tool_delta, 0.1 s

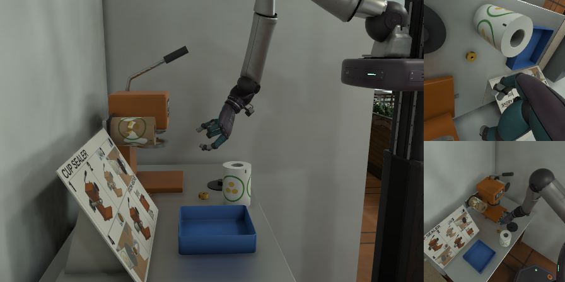R -31 276 1251, -90 43 11, 22 64 -74, 56, tips 15 11 124, 23 82 125, 6 82 125, -10 40 66, -22 40 59. Base. Camera 476, 0 22 97, 100 0 0

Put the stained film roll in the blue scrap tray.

R455500518516473478499t500500500i500500500r500500500l500500500 B500500500
